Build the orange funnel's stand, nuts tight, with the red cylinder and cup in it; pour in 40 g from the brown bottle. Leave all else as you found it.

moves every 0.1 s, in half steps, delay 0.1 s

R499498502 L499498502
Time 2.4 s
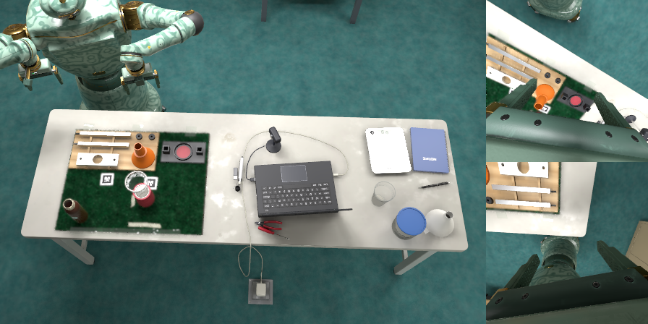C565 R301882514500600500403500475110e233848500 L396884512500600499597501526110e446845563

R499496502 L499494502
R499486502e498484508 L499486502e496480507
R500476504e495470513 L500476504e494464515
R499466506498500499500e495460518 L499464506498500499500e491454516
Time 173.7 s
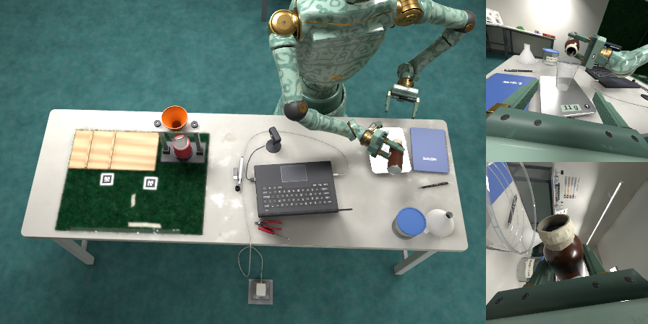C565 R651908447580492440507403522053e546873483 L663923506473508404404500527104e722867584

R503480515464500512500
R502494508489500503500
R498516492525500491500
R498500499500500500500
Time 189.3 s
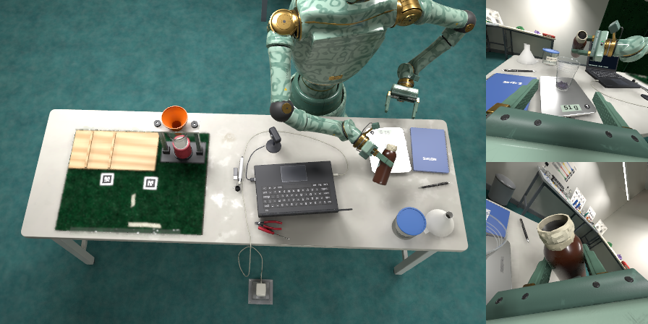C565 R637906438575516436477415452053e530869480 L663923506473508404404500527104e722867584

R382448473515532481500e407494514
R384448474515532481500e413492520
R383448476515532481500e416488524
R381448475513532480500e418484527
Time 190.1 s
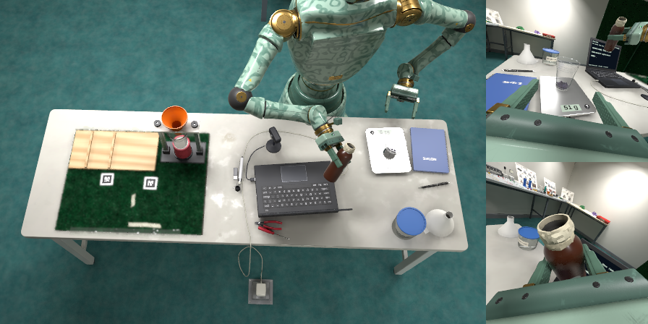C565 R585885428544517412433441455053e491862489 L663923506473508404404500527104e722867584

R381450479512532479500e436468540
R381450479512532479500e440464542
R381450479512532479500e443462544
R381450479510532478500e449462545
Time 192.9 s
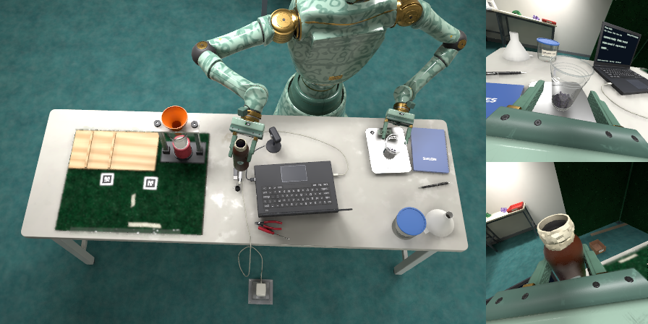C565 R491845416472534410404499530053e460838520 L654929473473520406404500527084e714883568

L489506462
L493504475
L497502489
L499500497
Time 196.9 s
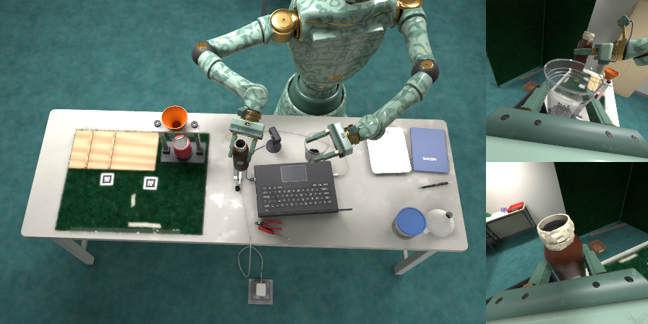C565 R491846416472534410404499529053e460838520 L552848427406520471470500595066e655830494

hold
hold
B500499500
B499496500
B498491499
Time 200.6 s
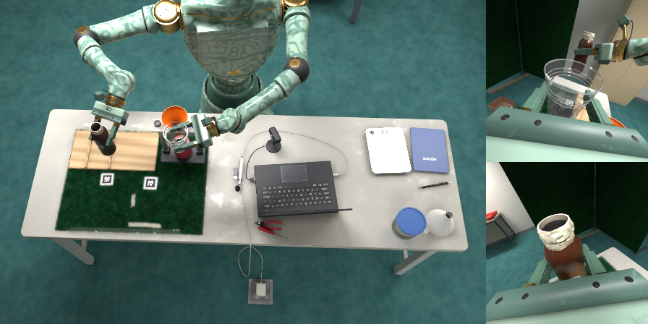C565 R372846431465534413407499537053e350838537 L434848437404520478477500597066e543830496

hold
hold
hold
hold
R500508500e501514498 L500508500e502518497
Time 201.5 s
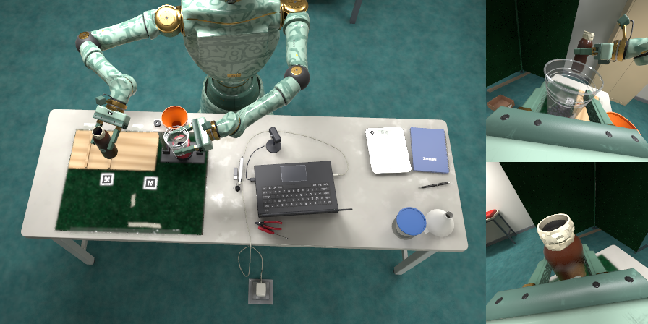C565 R373855431465535413407499537053e350848536 L435857436404520478477499597066e545842493

R499542502e497546498 L501542503e512554484
R499538502e498542499 L501536503e512546484
R501534503e497536501 L501532503e512544484
R500524504e497532501 L500524504e513536485
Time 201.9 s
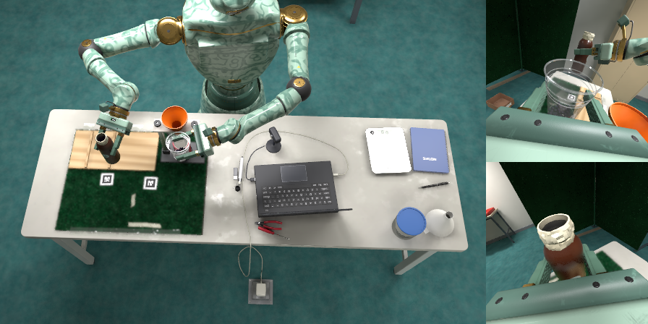C565 R373864431465535413407499537053e349857536 L435866437404520478477499597066e547853490

R499506506498500499500e497522501 L500506504e509520489
Re500510500 Le505508496
hold
hold
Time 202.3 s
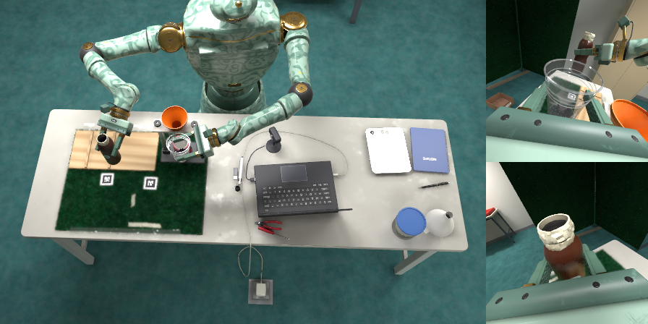C565 R373864431465534413407500537053e349860536 L434867437404520478477499597066e549856488

hold
L497498505488500498500
L497496510473500494500
L498492512464500491500
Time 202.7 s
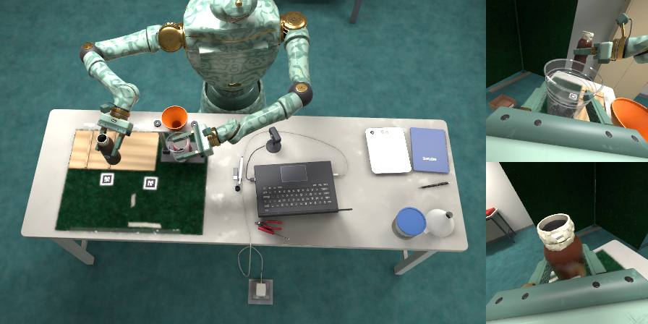C565 R372865431465534413407500537053e349860536 L434867438405519476477509597066e549855488

L497492514458500488500
L496490516454502488500
L496488516451502489500
L497488514453500490500
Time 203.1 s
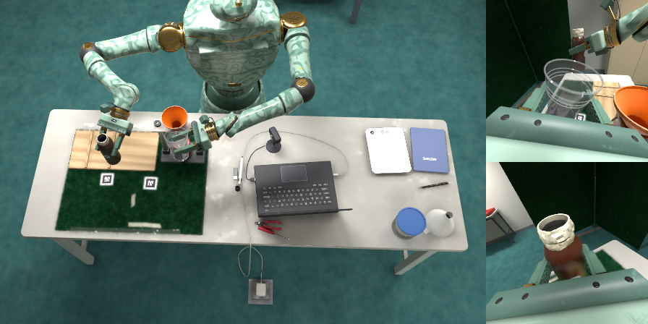C565 R372865431465534413407500537053e349860536 L433865441406518470480543588066e550847489

L497486514454500488500
L496486516454500488500
L496486519454500488500
L497486521454500488500
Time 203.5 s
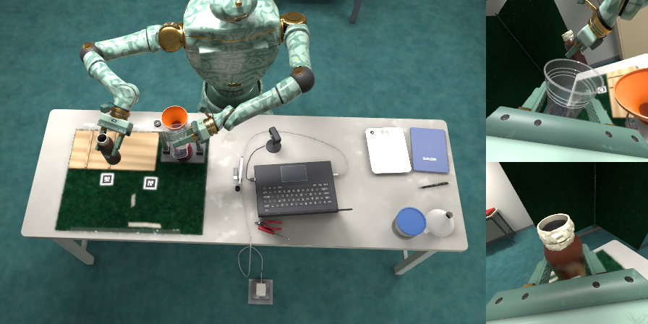C565 R372865431465534413407500537053e349860536 L432863444408514465484570570066e548836491

L497486521454500488500
L496488519461500492500
L497492514472500493500
L498496508486500497500
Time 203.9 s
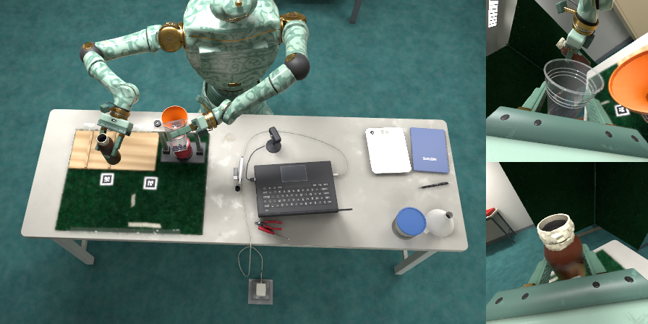C565 R372865431465534413407500537053e349860536 L431860448409509461490590543066e541823496

hold
L501500503500500500500
hold
hold
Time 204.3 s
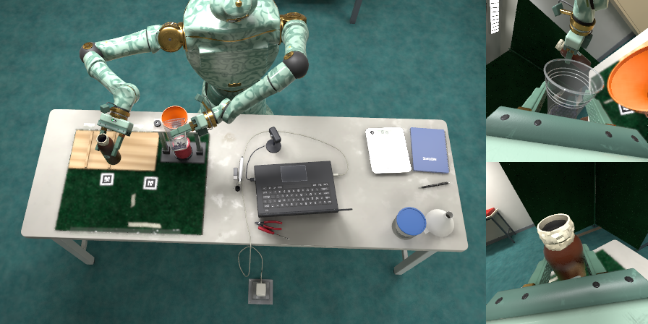C565 R373865431465534413407500537053e349860536 L431860449409508460491591541066e541822496

hold
hold
hold
hold
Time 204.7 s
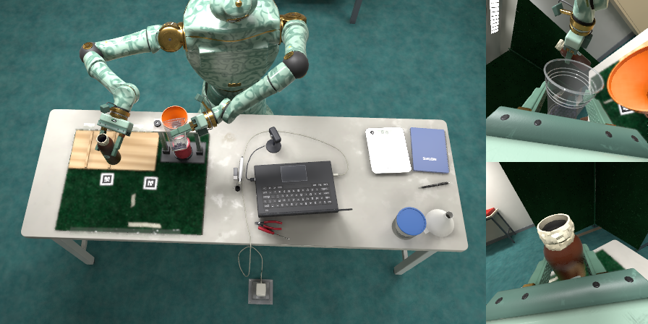C565 R372865431465534413407500537053e349860536 L431860449409508460491591541066e541822496

hold
hold
L500498504492500498500
L499496511482500495500
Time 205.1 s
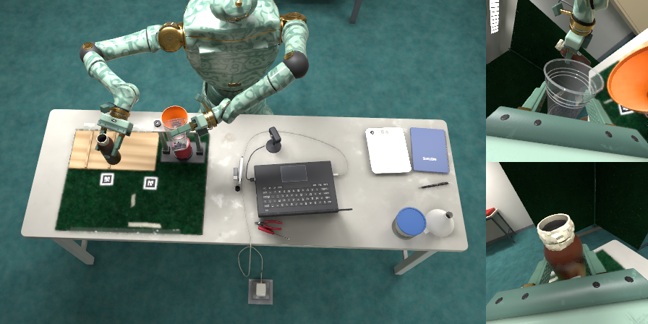C565 R373865431465534413407500537053e349860536 L431860449409508460491592539066e541822496

L497492514475500495500
L497492517472500493500
L497494517470500492500
L495492518472500493500
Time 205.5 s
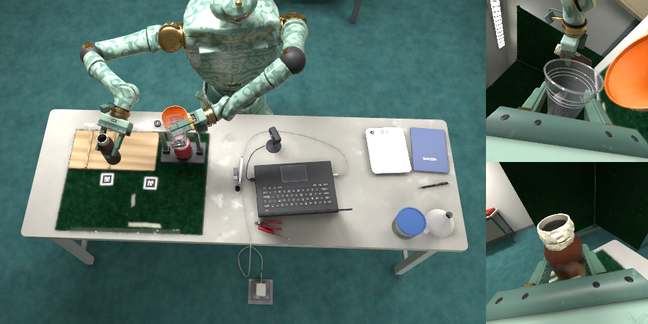C565 R373865431465534413407500537053e349860536 L430859452409504459496598519066e537818499

L497494514475500495500e490492506
L497496514480500495500e500500500
L498494512482500495500
L499492511481500496500
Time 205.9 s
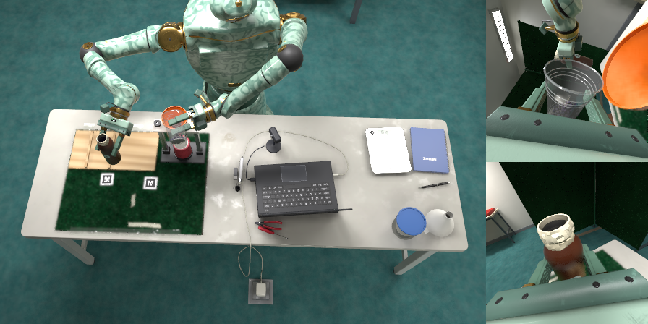C565 R373865431465534413407500537053e349860536 L430858455409501458500600503066e536816500

L499494511483500497500e495498502
L500494509486500497500e501502498
L499494506486500497500e505502498
L499494506486500497500
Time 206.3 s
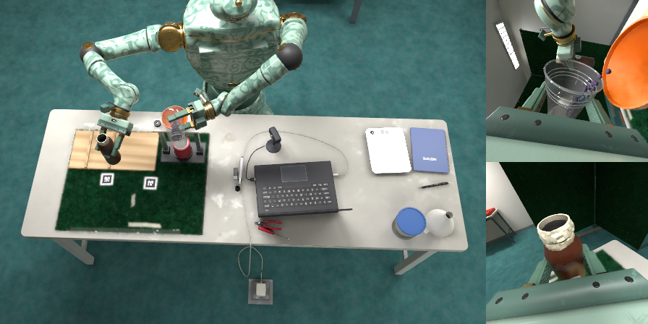C565 R373865431465534413407500537053e349860536 L429857457409498458502600491066e536816500

L498492508488500498500
L500492509486500497500
L500492509484500496500e496496503
L498492508482500495500e502504497
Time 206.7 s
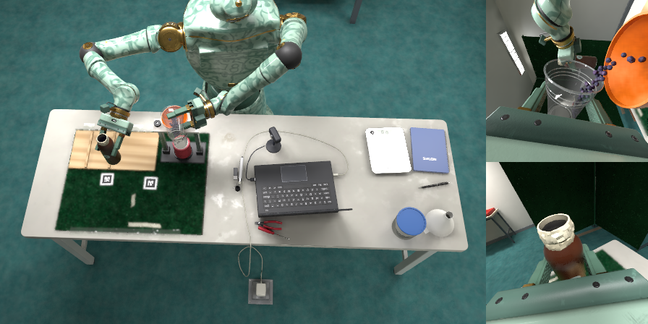C565 R372865431465534413407500537053e349859536 L429856458409496459505598480066e535815500

L498492512478500494500e505506496
L499492513475500495500e500500500
L499492511477500496500e497500501
L497494510484500496500e500500500
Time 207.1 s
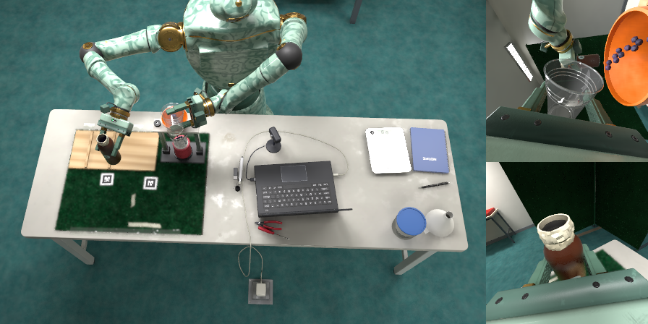C565 R372865431465534413407500537053e349859536 L429854460409492460508593463066e535815500

L499496506492500498500
hold
hold
hold
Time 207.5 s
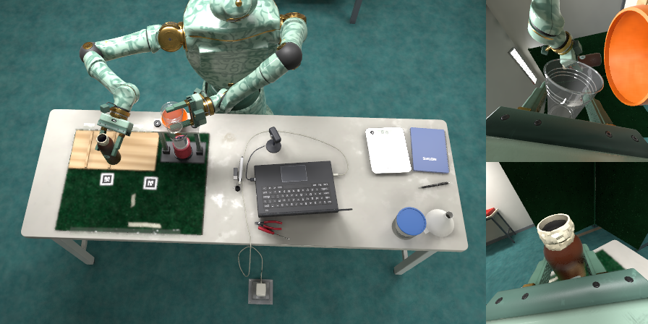C565 R372865431465534413407500537053e349859536 L428854461409492460509591460066e535816500

hold
hold
hold
hold
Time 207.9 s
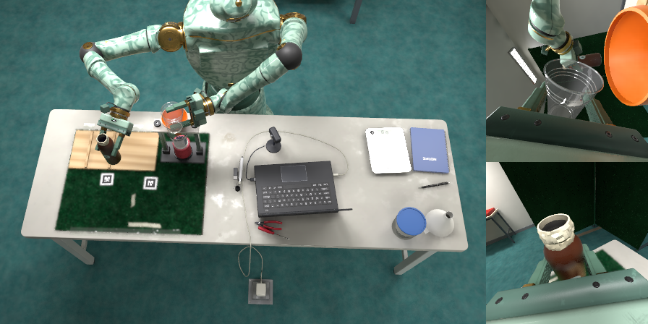C565 R372865431465534413407500537053e349859536 L428854461409492460509591460066e535816500

hold
R489510491 L502508492520500505500
R477526480500502500500 L505516482542500510500
R468540468 L507518476552500513500
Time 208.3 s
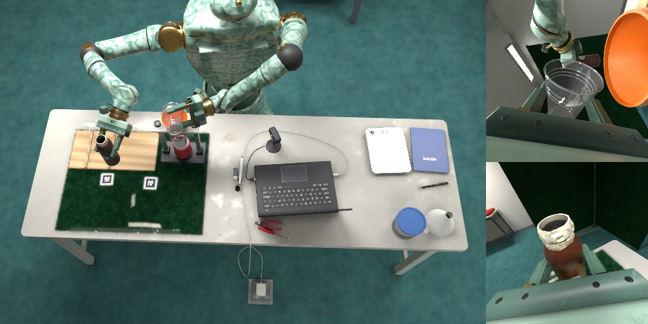C565 R370868429465534413407499537053e349860536 L429855459409495459506597475066e537818498

R460548461500502500500 L507516474552500513500
R456552459 L507514476552500513500
R456552459498502499500 L507512474553500512500
R456554459 L508514473551500511500
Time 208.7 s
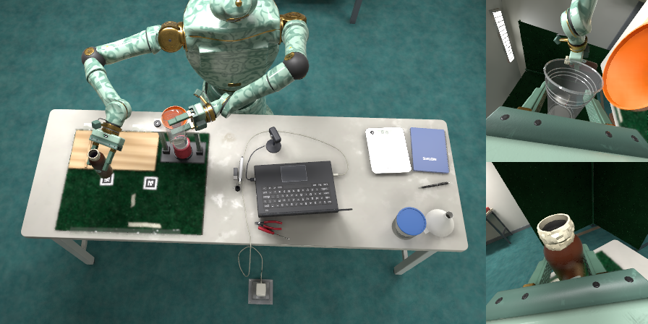C565 R360879420464534413408500538053e350866533 L430859453409503458497599516066e543825495

R455552458 L507512472550500512500
R454552460 L507512472552500513500
R455554461500502500500 L513510473548500513500
R455554461 L534510480528496511500
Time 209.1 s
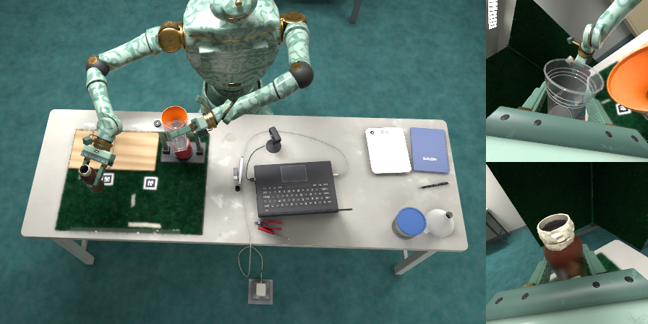C565 R350892411463535414408500539053e353873529 L432862446408511461488585552066e548834491

R454552463e517528473 L561510486510492510500
R455554466e520526472 L590512486505488512500
R455554466500502500500e525530468 L613516483505486516500
R454556467498504499500e529532464 L622520483506484517500
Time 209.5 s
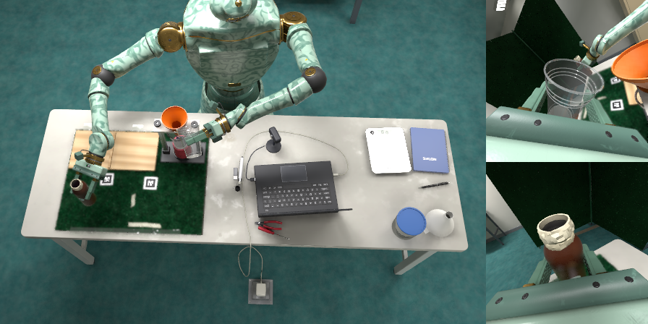C565 R341903404463535414408500539053e356878524 L447864443411506455478580556066e559838491

R453560469e531530460 L622524483506482517500
R452560471499504502500e538526457 L621524485506482515500
R455560475500506500500 L622528486506482515500
R464550482500506500500 L622528486507480516500
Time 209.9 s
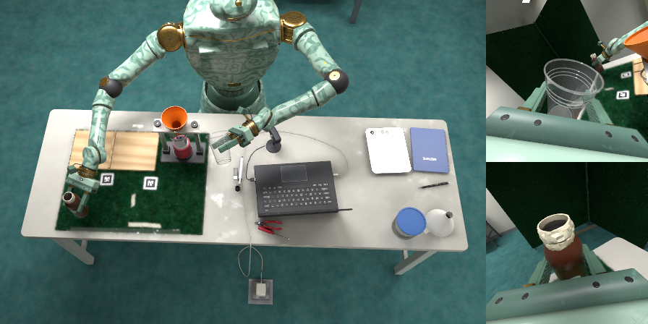C565 R331916397461534415409500541053e364885516 L474870438417499444461573556066e581849497

R475536488500504500500 L622530486509480517500e577548555
R485518494 L623532489509480517500e571544561
L622534491509480517500e563542563
L623534489510478515500
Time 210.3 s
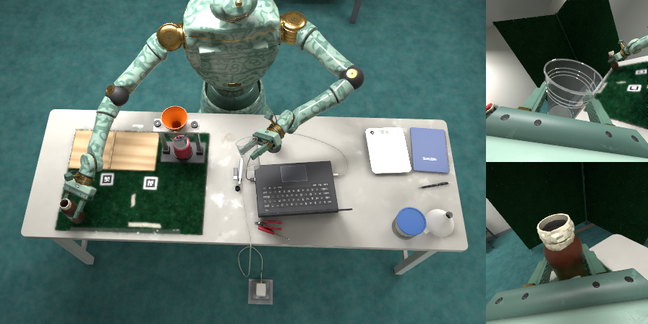C565 R326923394459534415410500543053e370887508 L505878435429493430442562553066e602862513

L620536490510478515500
L620538490510478515500
L622540491512478516500
L621542492512478516500e529514555
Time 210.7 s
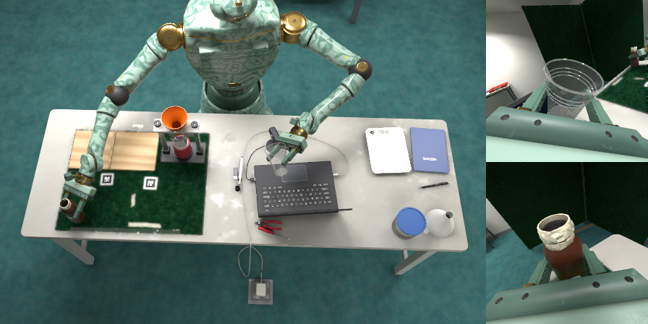C565 R326923394459535416410500543053e370887508 L529885432441493420429551548066e610867524

L621542492512478516500e524508548
L620544490512476516500e519506543
L620546490514476517500e514508536
L620544491514476517500e512504532
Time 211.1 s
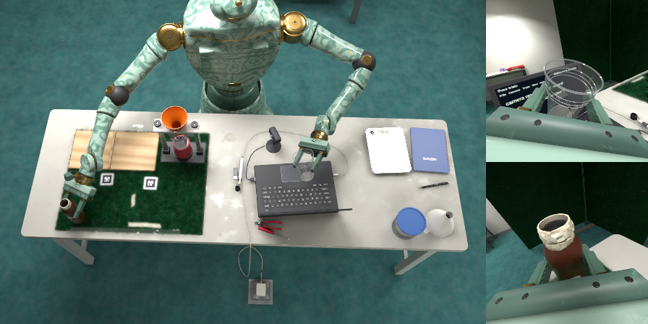C565 R326923394459535416410500543053e370887508 L559897429458495409414535538066e616870537

L621546492515476515500e509504525
L622546491513474514500e506502517
L623548489513474514500
L621548488515474515500
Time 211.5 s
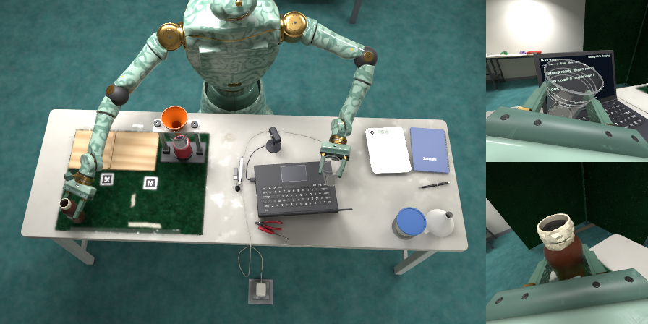C565 R326923394459535416410500544053e370887508 L586907427476501403405522524066e618871541

L621548488515472515500
L621548485515472515500
L622548483513472514500
L622548483514472512500
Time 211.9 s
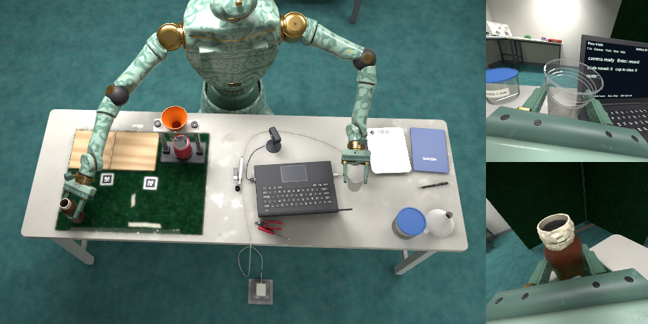C565 R326923394459535416410500544053e370887508 L609917424492509401401510508066e617873541

L615546482514472512500
L597538483513476510500
L573528488509482508500e482508467
L541514493505488503500
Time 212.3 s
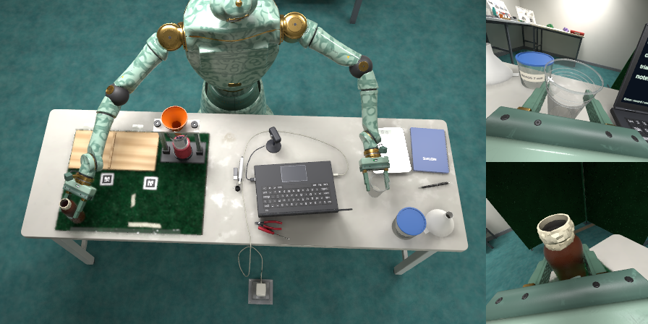C565 R326923394459535416410500544053e370887508 L634927420510519402401501490066e613877533

hold
hold
hold
hold
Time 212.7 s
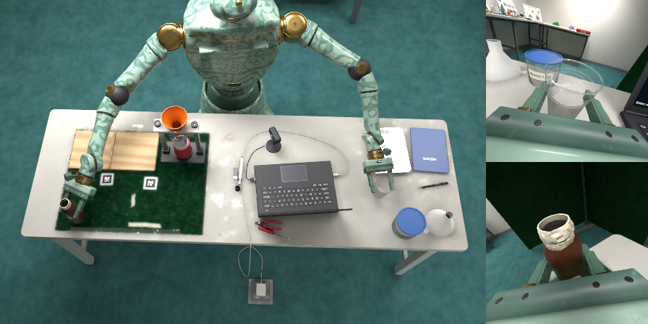C565 R326923394459535416410500544053e370887508 L636927420512520403401501487066e612877532

hold
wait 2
R506512506 L502512485
R510522510 L505524471
R508522507 L507528472
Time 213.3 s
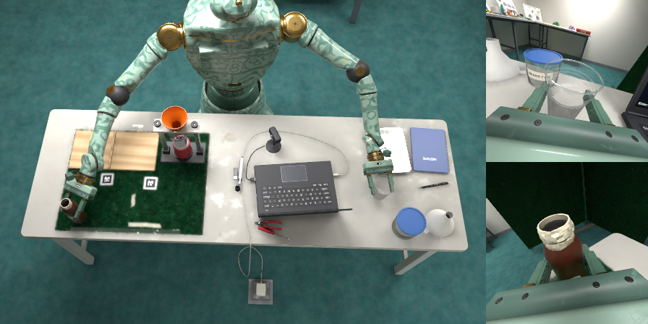C565 R327925396459535416410500544053e371889509 L636930416512520403401501488066e609880527

R503512502 L507522479
R501508503 L504518489
R501508503 L499514497500500500500
hold
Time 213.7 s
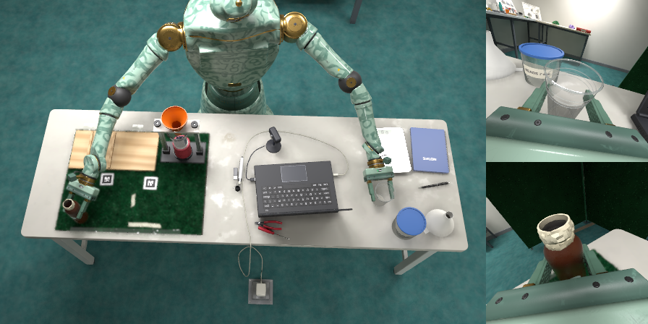C565 R328927396459534415410500543053e372890509 L637935413512520403401501488066e603884521

hold
L500502500
hold
hold
R500506500501500498531 L500502500502500501526
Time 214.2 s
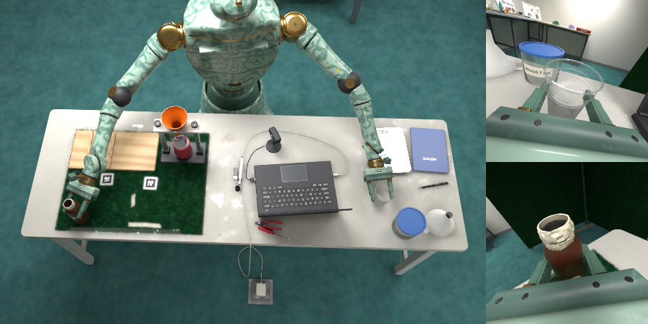C565 R328927396459534415410500543053e372891509 L637935413512520403401500488066e602884521

hold
hold
hold
R502496505 L500496504
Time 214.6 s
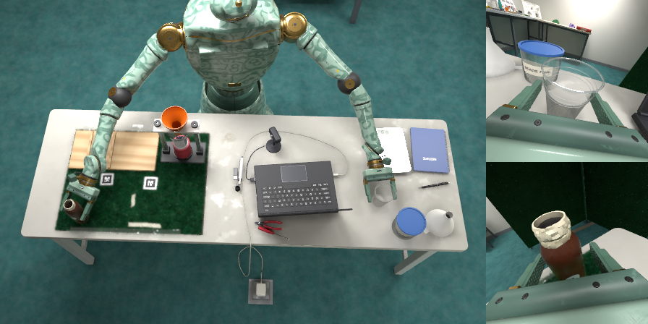C565 R328929396459535415410500543084e372891509 L637935413512520403401500488092e602884521

R507494516 L497496517
R513488530 L497494535
R519476547 L495488554
R525470558 L492480564
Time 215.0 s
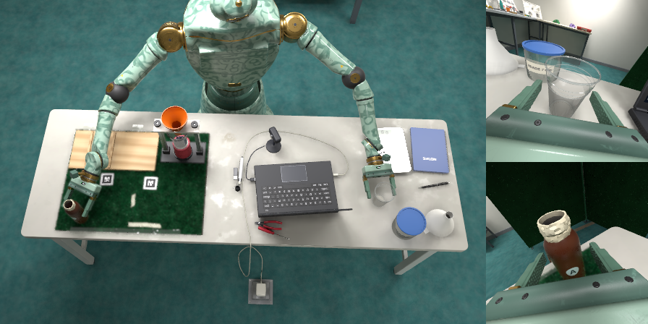C565 R331926402459535416410500544084e366892518 L636934420513521403401500487092e610881530

R528464561e451478571 L489474569
R529458562500500500500e451464567 L488466574
R530450565e454452561 L488460574
R529448562e458440554 L489458572
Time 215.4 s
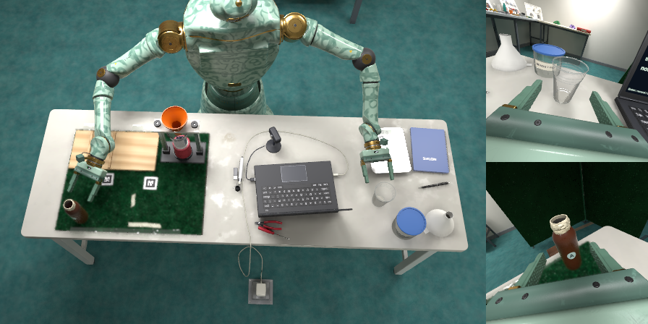C565 R337917415459534416410500544084e355885533 L634927436513521403401500487092e619873547

R524454550 L492462560
R519468536 L492472543
R511482518502500501500 L494484522
R503494506
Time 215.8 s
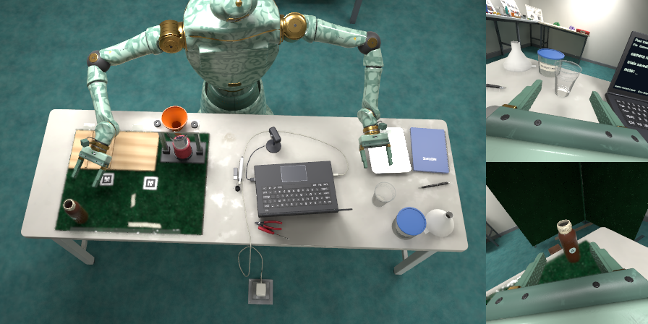C565 R341910423459534416410500544084e350874539 L633921445512520403401501488092e622867558

L500498500
hold
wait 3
L502500501
hold
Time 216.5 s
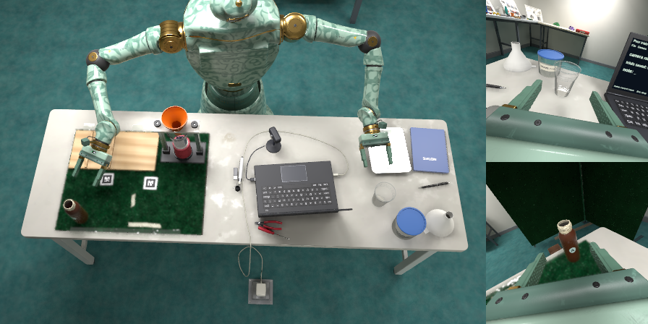C565 R341910424459534416410499544084e350874539 L633921445512520403401500488092e622867558

hold
hold
hold
hold
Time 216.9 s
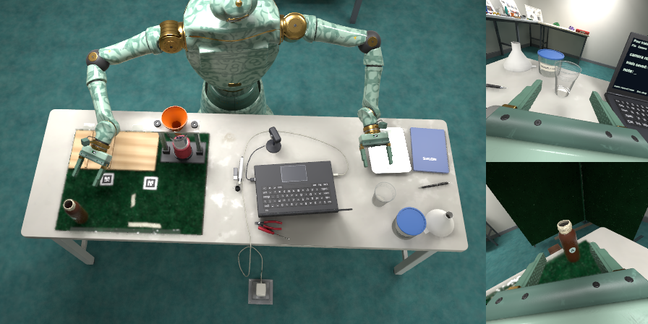C565 R341910424459534416410499544084e350874539 L633921445512520403401500488092e622867558

hold
hold
hold
hold
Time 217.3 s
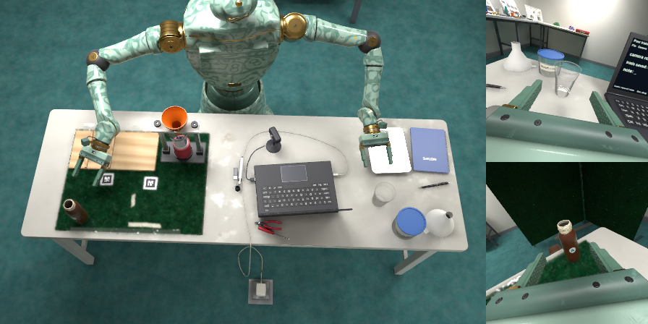C565 R341910424459534416410499544084e350874539 L633921445512520403401500488092e622867558

done
